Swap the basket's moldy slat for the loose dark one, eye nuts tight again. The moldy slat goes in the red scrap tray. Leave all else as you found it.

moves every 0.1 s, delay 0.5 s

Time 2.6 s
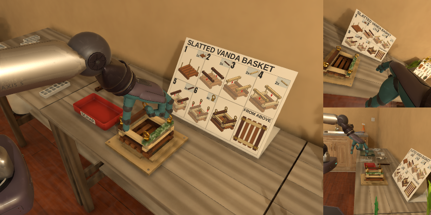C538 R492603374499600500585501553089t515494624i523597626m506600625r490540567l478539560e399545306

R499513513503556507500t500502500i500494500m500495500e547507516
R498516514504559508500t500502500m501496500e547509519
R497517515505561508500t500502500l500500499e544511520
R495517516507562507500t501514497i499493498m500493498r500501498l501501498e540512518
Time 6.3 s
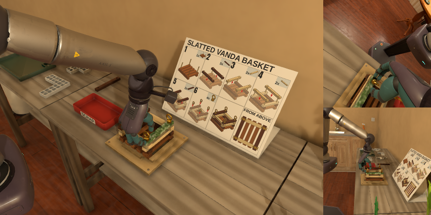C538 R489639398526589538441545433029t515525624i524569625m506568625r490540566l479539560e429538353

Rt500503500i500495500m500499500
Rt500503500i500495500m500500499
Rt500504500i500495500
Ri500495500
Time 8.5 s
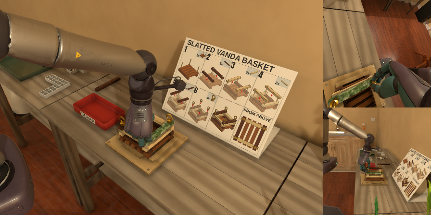C538 R490639398493589545501545411005t515536624i524554626m506558624r491540559l479540553e430539350

R499500505500428500500r500501499e513516475
R498500504500428500500r500501499e515519473
R497500504500428500500e517523472
R496500503500428501500e520526472
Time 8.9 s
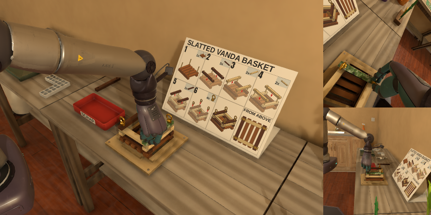C538 R490639399462589524568545442005t515537624i524555626m506559624r490541557l479541552e432541345

R495500503500428501500e522531472
R494500502500428501500e523534473
R494500501500427500500e523536476
R494500499500427500500e522537479
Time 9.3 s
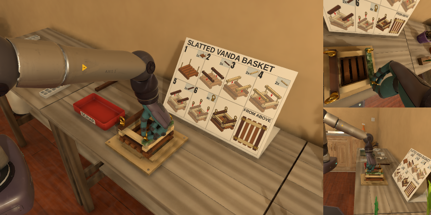C538 R490639399457589486588545514003t515537623i524555626m506556623r490542556l478542551e436545336

R494500498499428500500e522538483
R494500497499428500500e521537487
R494500496499428501500e520536491
R495500495499428501500e518533494
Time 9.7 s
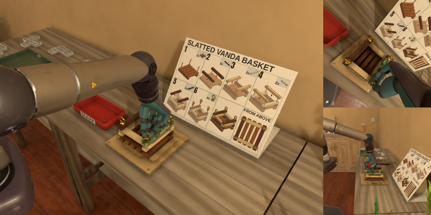C538 R489639400482589458547545576003t515537623i524555626m506556623r490542556l478542551e443555327

R496500495499427500500i497489496e516530497
R497500494499427500500e514527499
R499500494499427500500e513525500
R500500494499428500500e511522501
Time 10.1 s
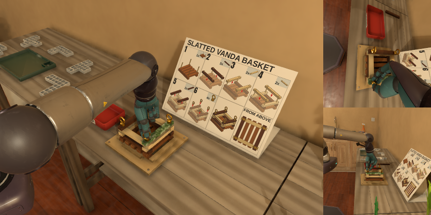C538 R489639399520589459474545585003t515537623i525555626m506556623r490542556l478542551e450567320

R501500494499432499500e509519501
R501500496499452499500
R500500498499474499500
hold
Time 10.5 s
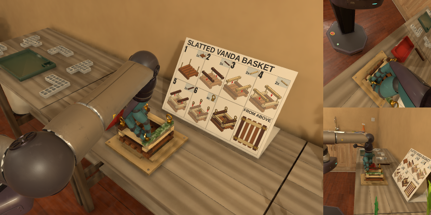C538 R489639399544589488418545535003t515537623i524555626m506556623r490542556l478542551e455578318

hold
Rt503513495
hold
Rt501506498i498494498m500498499
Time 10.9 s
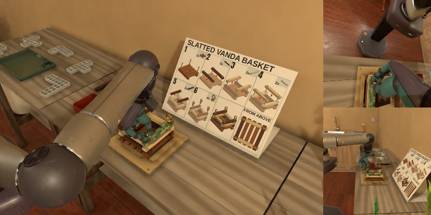C538 R489639398541589520415545474003t514537623i524555626m506557623r490542556l478542551e458585317

R500500500500502500500t499500500i500501500m500500501
R499500501500507500500t500498500i500502500m500502500
R499499502500516499500t500496500i500505500m500505500
R499498503501531499500t500489500i500514500m500512501r500499502l500499501e496492499
R498497504501549499500t500486501i500518499m500518501r500497503l500499504
R498497505501563500500t501490500i499517498m500511501r500499506l500499503e492482500
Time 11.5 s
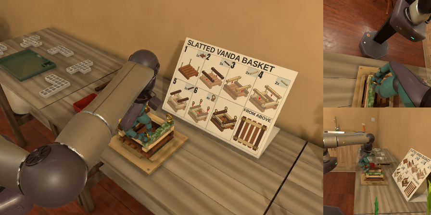C538 R489639398541589521416545469004t515537623i524555626m506556623r490542556l478542551e459585318

R499497505500570500500t501495500i499506499m500503500r500499504l501499505e490478501
R501498505501573500500i500499500r500500503l500500503e488476502
R502499504501573500500i500497501m500499501r500500502l500500503e486473503
R503499504501573500500r500500502e484470505
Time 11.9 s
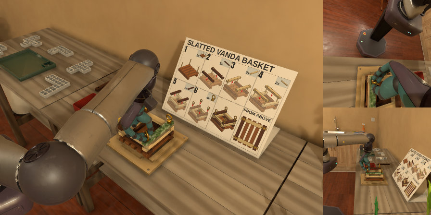C538 R489639399544589513412546484015t514532624i524561626m506563624r490542556l478541551e458583318

R504499503501573500500r500500502e482467508
R505499502501573500500i500499500r500500502l500500501e480465511
R505499501501573499500r500500502e479464514
R505499499501573499500l501499501e478464517
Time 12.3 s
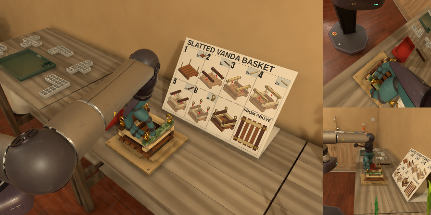C538 R489638399541589478427546550037t515522624i523575625m506573625r490540562l479540557e455576319

R504499498501573499500e477464521
R504499497501573499500e477466524
R503499496501574500500e478468527
R503499495501574500500e479472528
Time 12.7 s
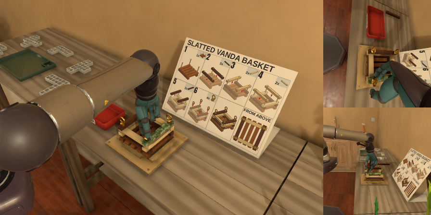C538 R489638399510589455491546588037t515521624i523573625m506573626r490540565l478540558e449565322

R502499495500574500500e481475528
R501499494500573499500e483479527
R500499494500573499500e485483526
R498499493500573499500e487486524
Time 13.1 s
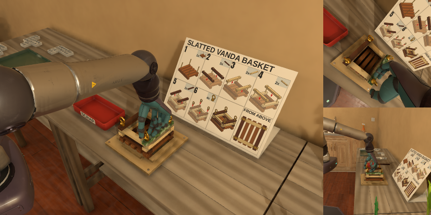C538 R490638399473589463562546564036t515521624i523572625m506573626r490540566l479539559e442553328

R497499494500573500500e489489522
R496499495500573500500e492491521
R495499496500573500500e494493519
R494499497500573500500e495495517
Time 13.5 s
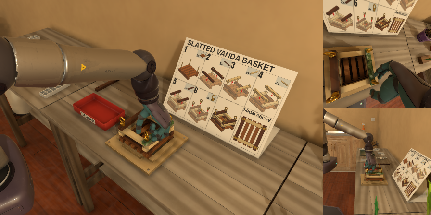C538 R490638399454589498589546493036t515521624i523572625m506573626r490540566l479539559e435544338

R493500498500573500500e496496515
R493500499500573500500e497497514
R494501500500573501500
R495501501500565501500e495497517
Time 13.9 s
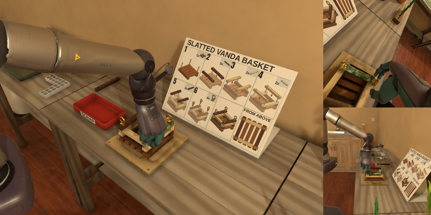C538 R490638398469589534553546428036t515521624i523572625m506573626r490540566l479539559e431540345

R496501501500549501500e491495523
R497501501500534500500e485492533
R497501501500526500500e481492543
R498501501500523500500e478494550
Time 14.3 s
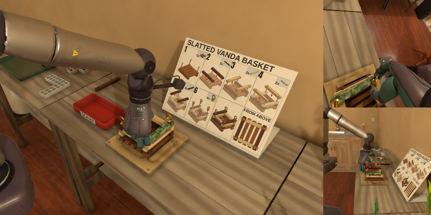C538 R489638398506589545479546414036t515521624i523572625m506573626r490540566l479539559e429538351

R498500501500522500500e477498553
R500499500500521499500e479501550
R500498499500514499500
hold
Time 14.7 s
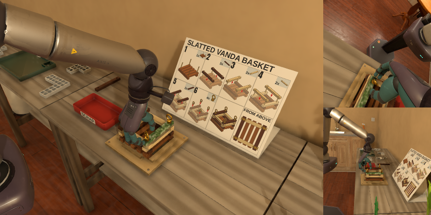C538 R489639398531589533431545444036t515521624i523572625m506573626r490540566l479539559e426536358

R500499498
hold
hold
Rt500504501i500495500m500494500
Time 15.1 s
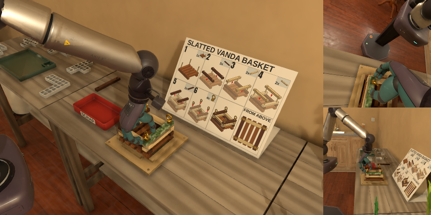C538 R488640399538589524419545462036t515521624i523572625m506573626r490540566l479539559e419535376

hold
Rt500504500i500495500m500494499
Rt500505500i500495500m500494500
Rt500505500i500495500m500495500
Rt500505500i500495500m500495500
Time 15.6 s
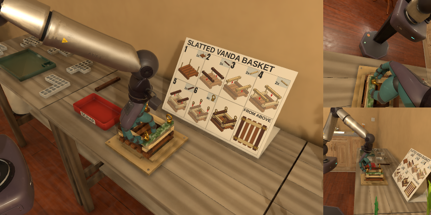C538 R489639399541589521416545469036t515521624i523572625m506573626r490540566l479539559e418535379

Rt500505500i500495500m500494500
Rt500505500i500495500
Rt500505500i500494500m500495500
R500499499t500505500i500500499m500494500
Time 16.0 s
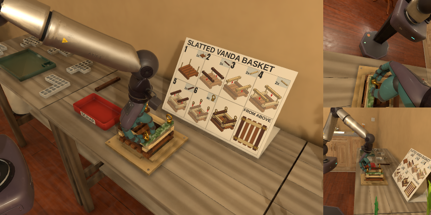C538 R489639399541589521416545469024t515526624i523566625m506565625r490540566l479539559e418535379

Rt500505500i500501499m500493499
Rt500502499i500497499m500497498
Rt500508497i499493499m500495496r500500499l500500499
Rt501514495i498491498m500492495r500500497l500500497
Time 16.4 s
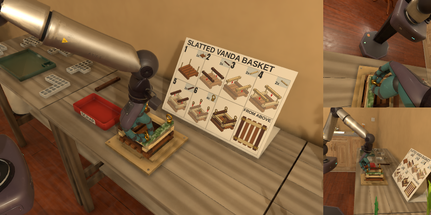C538 R489639399540589521416545469012t515532625i524560626m506559626r490540566l479539559e418535379

R501499498501498499500t501517494i498492498m500489495
R501499498501488499500r500500497l501500497
R502500497501474499500i498492497r500500497
R504500495500455499500m499490495l501501498
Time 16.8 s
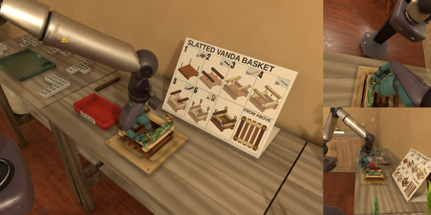C538 R488639399540589521416545469007t515535625i524559625m506557627r490540566l479539559e418535379

R505500495500440499500r500500497l500500498
R507500496500431499500
R507500497500428499500m500492496r499501497l500500498
R507500499500427499500
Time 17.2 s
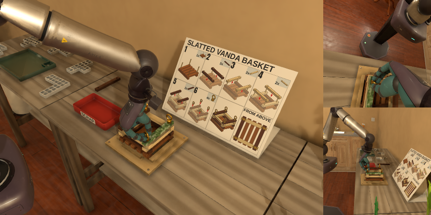C538 R488639399539589523418545466005t516537624i524557626m506557626r491540563l479539556e418535379

R507500501500426499500
R506500502501426500500r500501499l500501499
R505500503501426500500
R504500504501427500500
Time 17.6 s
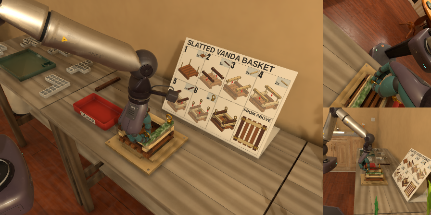C538 R489639398519589541452545424004t516537624i523557625m505555626r491540559l479539554e418535377

R503500505501427500500t500516494m500493496r500501499l500501499
R501500506501427500500t499514495m500494497
R500500506501427500500t500516494i499491497m500493496r500501499
R498500506501427500500r499501499
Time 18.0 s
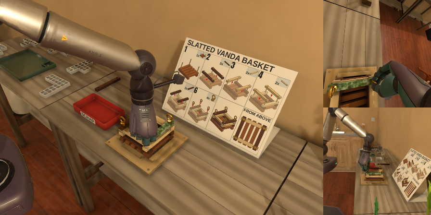C538 R490639398481589541527545415004t516537624i523557625m505555626r490541557l479540552e418534374

R497500505500427500500
R495500505500427500500i498492497
R494500504500427500500e512504476
R494500502500427501500
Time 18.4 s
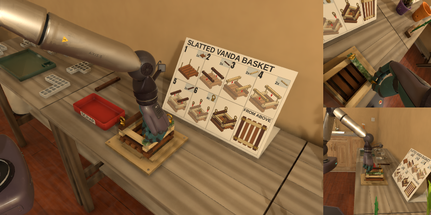C538 R490639398456589512582545465004t516537624i523557625m505555626r490542556l478542551e420534370

R494500501500427501500
R493500499499427501500
R493500498499426501500
R493500496499426501500
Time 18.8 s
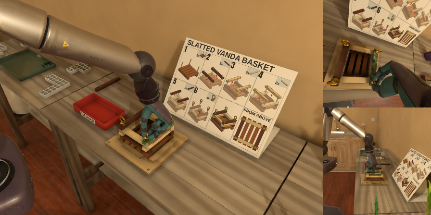C538 R490639399463589474580545540003t516537624i524556625m505555626r489543556l478542551e422534364

R494500495499427500500
R495500494499427500500
R497500493499427500500
R498500492499427500500
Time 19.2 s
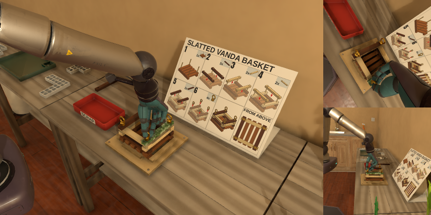C538 R489639400496589455521545587004t516537624i524556625m505555626r489543556l478542551e426536356

R499500492499427500500e515513482
R501500492499427499500t499515494i498491496e514513482
R502500493499432499500
R502500495499453499500
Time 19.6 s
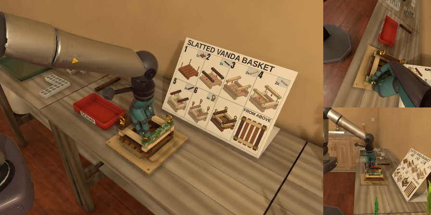C538 R489639400532589468447545572004t516537624i524557625m505555626r489543556l478542551e430539349

hold
hold
Rm500494497
hold
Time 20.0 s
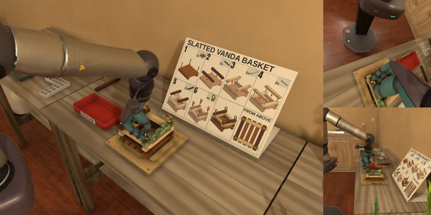C538 R488639399545589504411545506004t516537624i524557625m505555626r489543556l478542551e435543342

Rt499514495i498491497
Rt499507498i499496499m500497499
R501500499500502498500t500499500i500501500m500501500
R500499500500508498500t500498500i500503500m500502500
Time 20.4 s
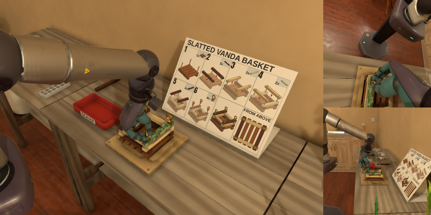C538 R488639399540589521416544470004t515537624i524557625m505555626r489543556l478542551e437545340

R500499500500518499500t500496500i500505500m500505500
R499498502500534499500t500488500i501512500m500514500r500499502l500499502
R499497503500551500500t500487500i500517500m500519499r500499503l500499503
R499496505500564500500t500490500i500510500m501513499r500498507l501497504
R500497505501571500500m501504500l501499505
R501498505501573499500i500499500m501499500r500500503
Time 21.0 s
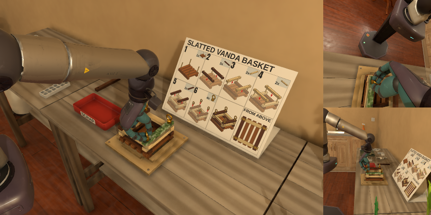C538 R489639399541589520416545471006t515536624i524558625m505556626r489543556l478542551e437545340

R502499505501573499500m500498500r500500502l501500503
R503499504501573500500r500500502l500500502
R504499503501573500500
R505499501501573500500r500500502l500500501
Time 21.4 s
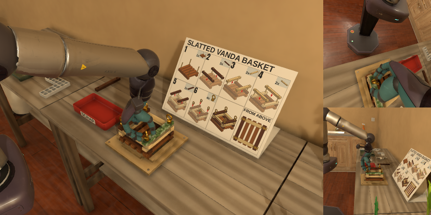C538 R489638399546589497413545517036t515523624i524574625m506574625r490541560l478540554e434542343

R505499501500573500500
R505499499500573500500
R505499498500573499500
R505499497500573499500
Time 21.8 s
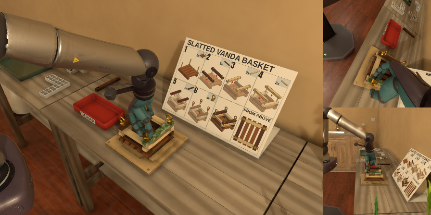C538 R489638399531589466448546572037t515521624i524573625m506573625r490540564l479539558e429538350

R504499496501573499500e490496517
R503500495501573499500
R502500494500574499500
R501499494500574500500
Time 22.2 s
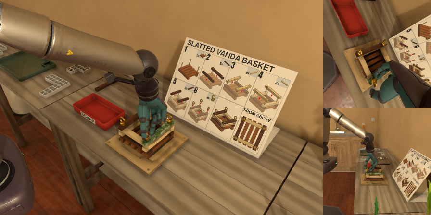C538 R489638399494589454522546586036t515521624i524573625m506573625r490540566l478539559e425536357

R499499494500573500500
R498499493500573500500
R497500494500573500500
R496500495500573500500
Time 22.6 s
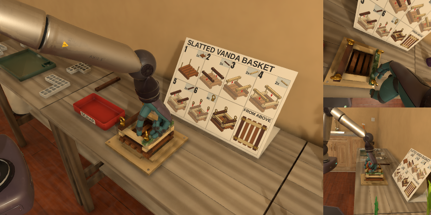C538 R490638399459589480584545530036t515521624i524573625m506573625r490540566l478539559e421534364

R495500496500573500500
R494499496500574500500e500502510
R494499497500574501500
R494500499500573501500
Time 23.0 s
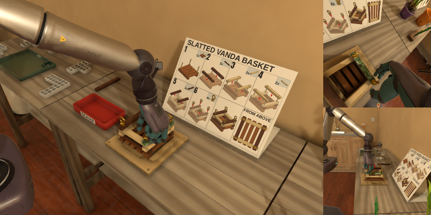C538 R490638399458589518577546456036t515521624i524573625m506573625r490540566l478539559e418533370

R494501501500573501500
R494502502500573500500
R494502502500573500500
R496502502500558500500
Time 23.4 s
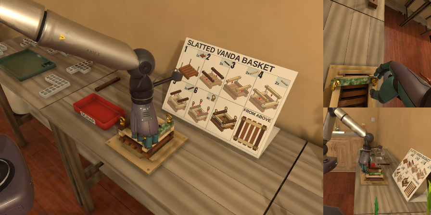C538 R489638398482589543525546415036t515521624i524573625m506573625r490540566l478539559e417534374

R498501501500535501500
R499500500
hold
hold
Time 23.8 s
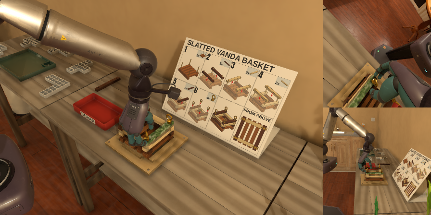C538 R489638398525589539443546432036t515521624i524573625m506573625r490540566l478539559e417535378

hold
hold
hold
hold
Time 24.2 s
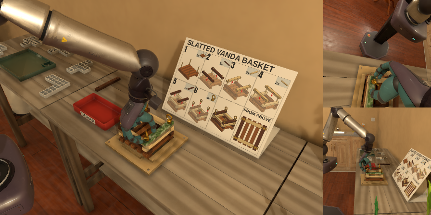C538 R489639399540589521417545468036t515521624i524573625m506573625r490540566l478539559e417535380

R499499498
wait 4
Rt500504500i500496500m500496500
hold
Rt500504500i500496500m500496500
